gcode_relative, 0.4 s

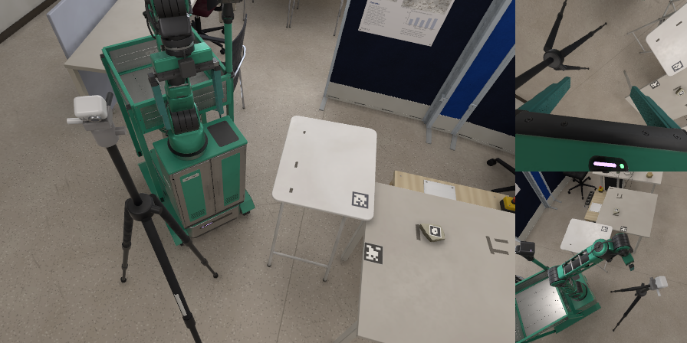R 677 -151 1367, 22 -2 -98, 8 100 0, 128. Camera 1284 -349 1964, -50 33 -80, 51 86 4

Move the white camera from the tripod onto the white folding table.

G91 G1 X-18.4 Y-22.6 Z82.3 A-1.2 B-12.4 C-4.6 S128.0
